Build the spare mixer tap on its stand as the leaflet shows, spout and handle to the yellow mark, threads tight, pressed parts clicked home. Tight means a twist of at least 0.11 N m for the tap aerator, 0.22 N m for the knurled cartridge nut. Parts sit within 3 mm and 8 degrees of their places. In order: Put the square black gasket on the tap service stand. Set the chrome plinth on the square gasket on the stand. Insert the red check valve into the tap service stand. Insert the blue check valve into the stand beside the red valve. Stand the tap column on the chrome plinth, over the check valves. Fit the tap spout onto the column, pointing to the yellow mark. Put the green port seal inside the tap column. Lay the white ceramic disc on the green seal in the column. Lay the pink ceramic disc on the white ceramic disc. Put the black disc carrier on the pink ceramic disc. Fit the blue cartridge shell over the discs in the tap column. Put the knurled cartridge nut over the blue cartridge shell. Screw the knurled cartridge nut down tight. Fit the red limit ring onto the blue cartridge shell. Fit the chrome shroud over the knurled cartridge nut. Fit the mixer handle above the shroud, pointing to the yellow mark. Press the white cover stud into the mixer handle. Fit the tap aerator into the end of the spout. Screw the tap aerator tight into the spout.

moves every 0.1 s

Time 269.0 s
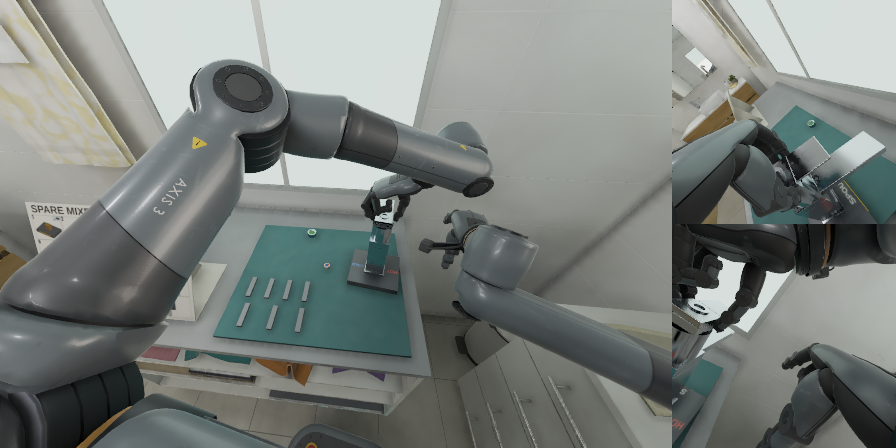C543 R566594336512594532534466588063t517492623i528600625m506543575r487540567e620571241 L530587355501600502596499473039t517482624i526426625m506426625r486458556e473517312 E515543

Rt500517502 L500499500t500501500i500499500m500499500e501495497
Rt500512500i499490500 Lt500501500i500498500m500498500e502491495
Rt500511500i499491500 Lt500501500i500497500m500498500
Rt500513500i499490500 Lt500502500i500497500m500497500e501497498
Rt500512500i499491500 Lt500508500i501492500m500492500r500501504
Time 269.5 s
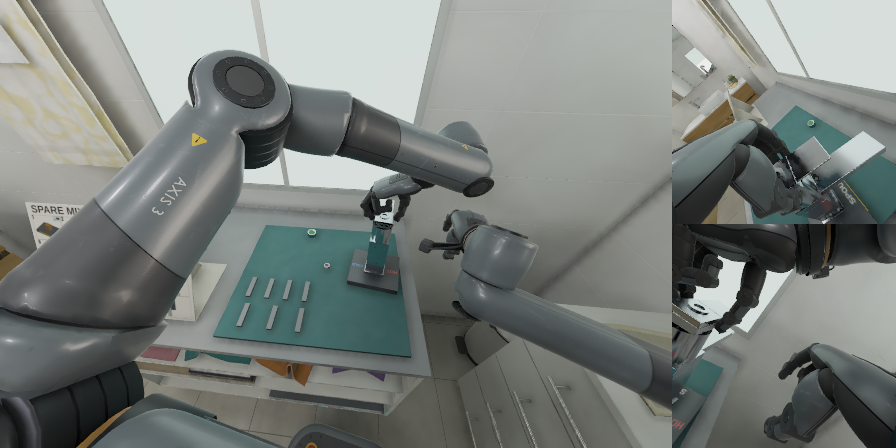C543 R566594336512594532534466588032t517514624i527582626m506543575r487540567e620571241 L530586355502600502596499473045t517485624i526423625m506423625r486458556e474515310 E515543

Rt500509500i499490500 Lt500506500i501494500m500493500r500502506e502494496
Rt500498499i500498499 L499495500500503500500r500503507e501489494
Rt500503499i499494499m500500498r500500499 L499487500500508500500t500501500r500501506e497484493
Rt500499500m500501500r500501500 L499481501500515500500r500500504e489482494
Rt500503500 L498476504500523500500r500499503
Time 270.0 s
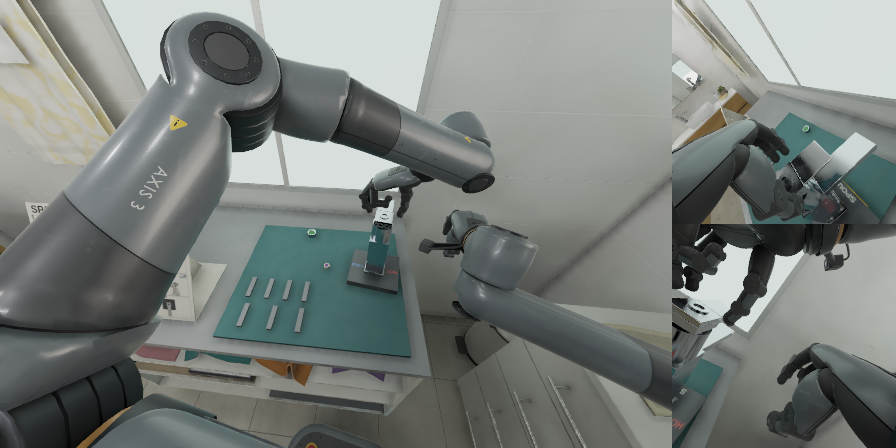C543 R566594336512594532534466588023t517519623i526573625m506544574r487540566e620571241 L529581355502600501590499457057t517490624i527417625m506417625r487460565e473509308 E515543

Rt500501500m500500501 L496477508500529500500t500499500
Rt500506499i499495499m500500499r500500499 L494484511500532500500r500500501
Rt499500500i500500501m500499500r500499500 L494491514500533500500
Rt500504500i500496500m500500499r500499499 L493496516500534500500
Rt500499501i500502501m500500501r500500501 L493500517500534500500
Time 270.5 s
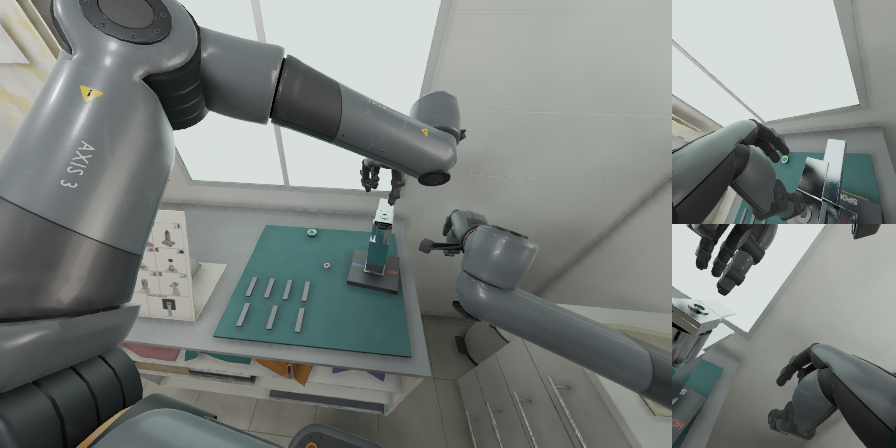C543 R566594336512594532534466588018t517522623i526569625m506544574r487540566e620571241 L526574362502600500549500413056t517490624i527417625m506417625r487460567e456504308 E515543

Ri500501500 L492502518500533500500
R500494502t500499500 L492504519501533500500
R500483505499500500500 L492505519501533499500
R498470511498499501500 L492505519500534499500e468510502
R494458519496499501500 L492505520500534500500e472510501
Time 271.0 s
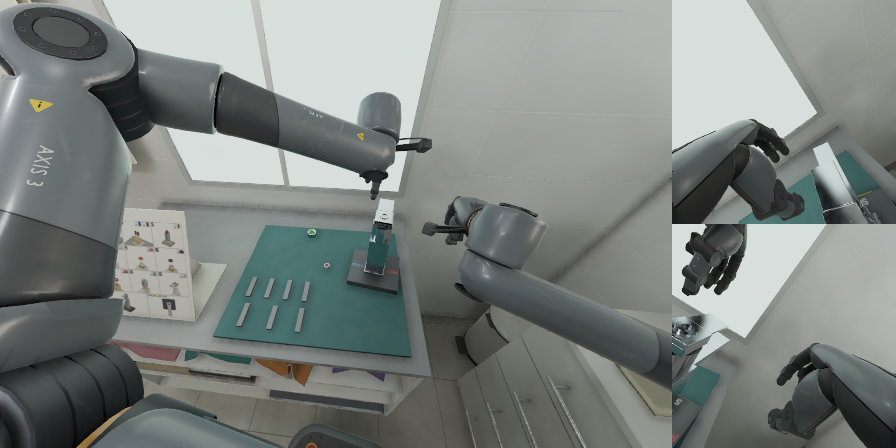C543 R565585340511595530534468589020t517522623i526571625m506544575r487541567e620568244 L522576372501600500488501401056t517490624i527417625m506417625r487460567e438508310 E515543

R481458521495499502500 L491505520500533500500e476512501
R462470518494498502500 L491505520500533499500e480513502
R448485513493498502500 L491505520500533499500
R441494509493498502500 L491505520500533499500
R440498507493498502500e461495543 L492505520500533500500
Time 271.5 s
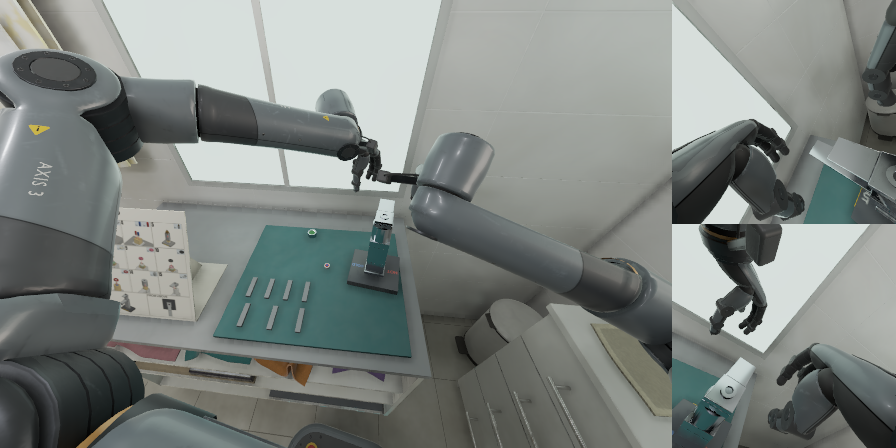C543 R541574347506598518532481593020t517522623i526571625m506544575r487541567e606564269 L518579383501600500432501427056t517490624i527417625m506417625r487460567e429515312 E515543

R441499507494498502500e458493539 L493505519501534500500
R442505507494498502500e458495533 L494506517501534500500
R444514507494498502500e458499527 L494508516501533500500
R452526508495498502500e464505518 L495510512500529500500
R463541507496498502500e474513509 L497512506500523500500
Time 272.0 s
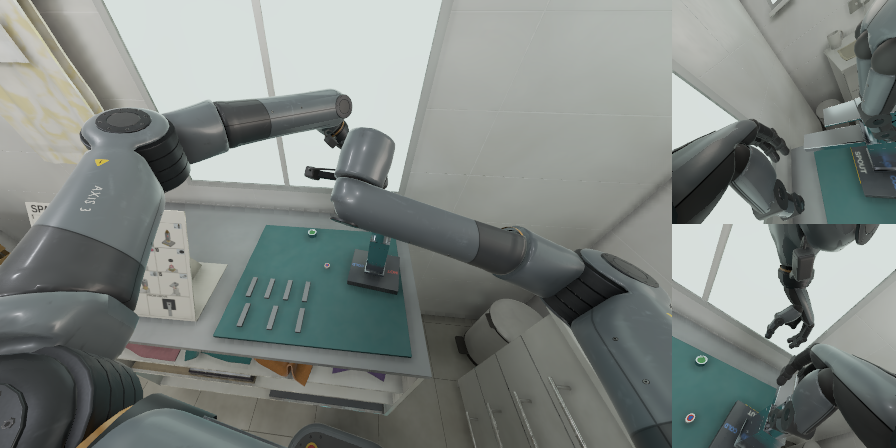C543 R512582351503600507529493595020t517522623i526571625m506544575r487541567e584563285 L515583391501600500403501476056t517490624i527417625m506417625r487460567e434529318 E515543

R472551506497499502500e481519503 L500509502501514500500
R478555505498499501500e484521500 L501504500501506500500
R479556505498499501500e486520498
R479557505e484520498
R479556506499499501500e482519498
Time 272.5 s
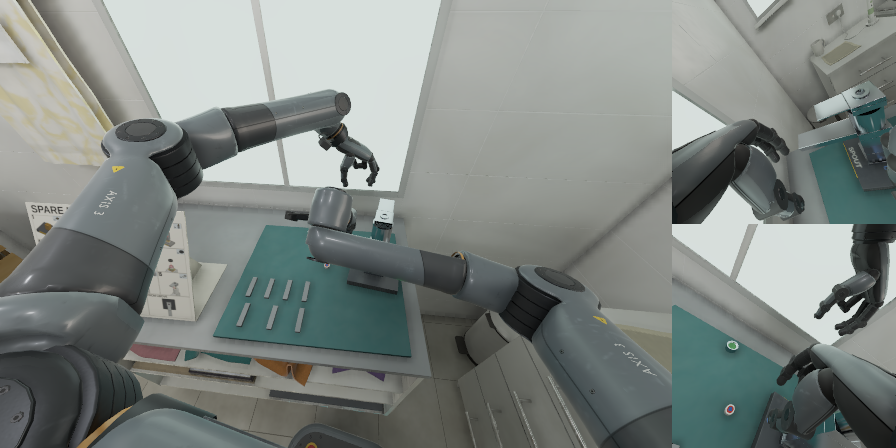C543 R499612354502600502527497596020t517522623i526571625m506544575r487541567e573572286 L515585391501600501401502485056t517490624i527417625m506417625r487460567e436533319 E515543

R479555506498499502500e480519497
R483549504e482516497
R489537502499500501500
R495523501
R499510501
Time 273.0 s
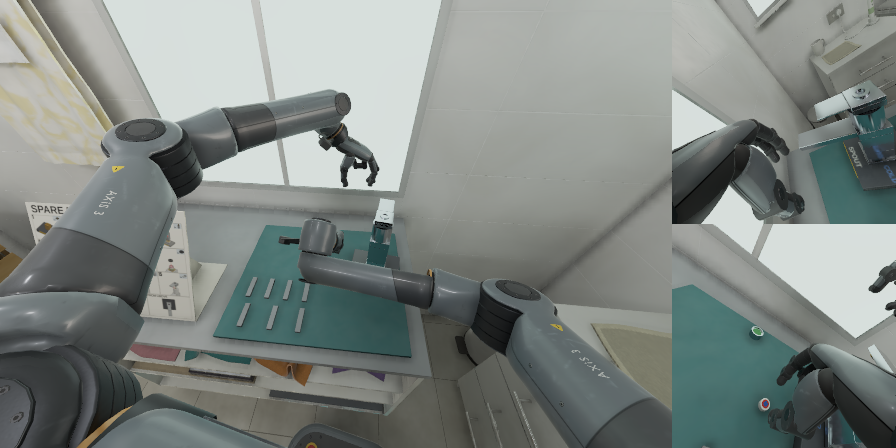C543 R492631355501600499527500596020t517522623i526571625m506544575r487541567e565579285 L515585391501600501401501484056t517490624i527417625m506417625r487460567e436533319 E515543

hold
hold
hold
R500506500
R499513500
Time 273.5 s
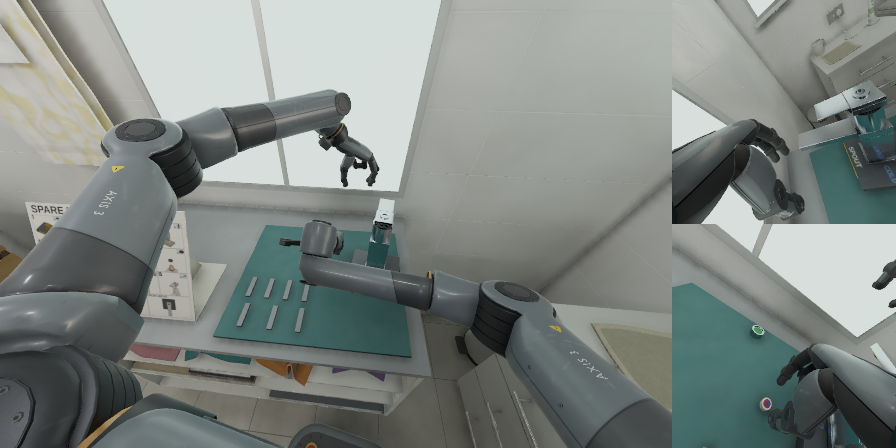C543 R492633355500600500527500596020t517522623i526571625m506544575r487541567e564580285 L515585391501600501401501484056t517490624i527417625m506417625r487460567e436533319 E515543

R499519499500499501500
R500520500
R500518500
R500513499
R500506499
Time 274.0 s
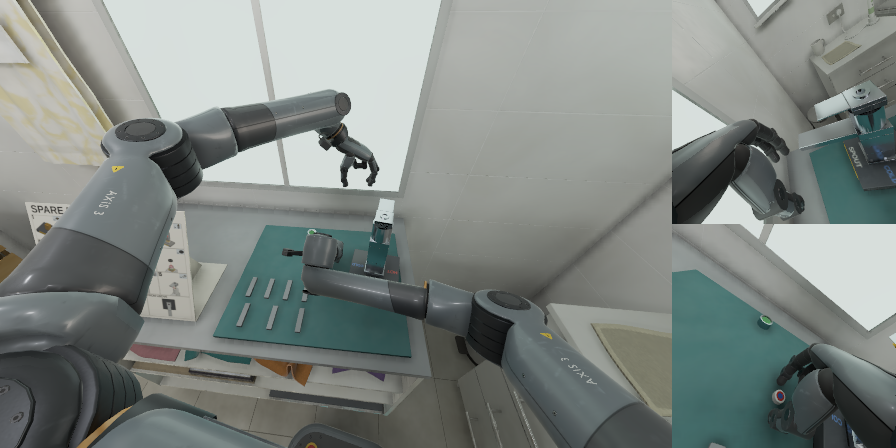C543 R492642355500600500526500597019t517522623i526571625m506544575r487541567e563584283 L515585391501600501401501484056t517490624i527417625m506417625r487460567e436533319 E515543

hold
hold
hold
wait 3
Rt500505500i499495500
hold
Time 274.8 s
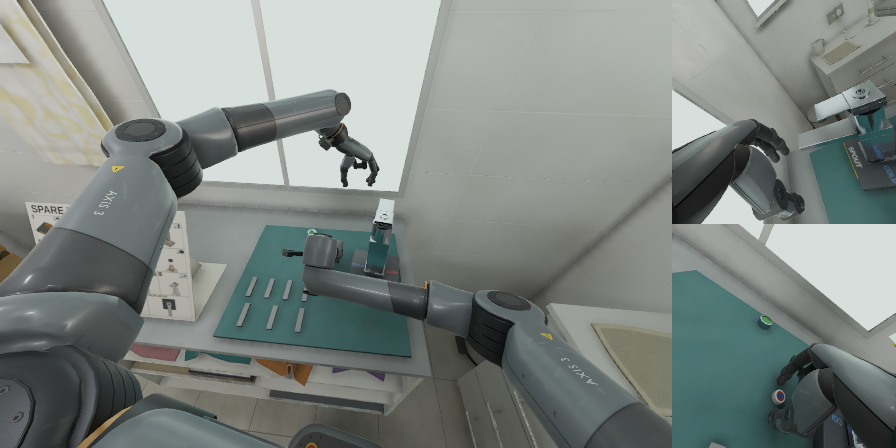C543 R492642355499600500526500597019t517522623i526571625m506544575r487541567e563584283 L515585391501600501401501484056t517490624i527417625m506417625r487460567e436533319 E515543

hold
Rt500504500i499493499
Rt500503500i499493499
Rt500503500i499493499
Rt500503500i499494500
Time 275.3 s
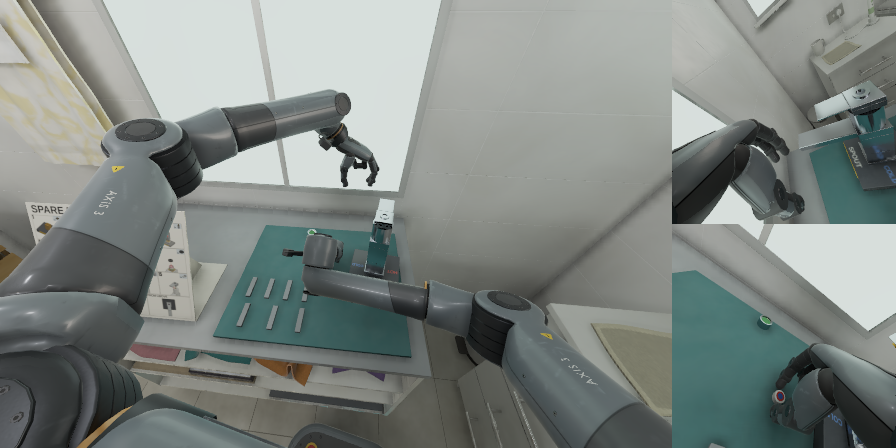C543 R492642355499600500526500597009t517529623i525564625m506544575r487541567e563584283 L515585391501600501401501484056t517490624i527417625m506417625r487460567e436533319 E515543

Rt500503500i500496500
Rt500503500i500496500
Rt500504500i499494500
Rt500505500
Rt501502500i500497499
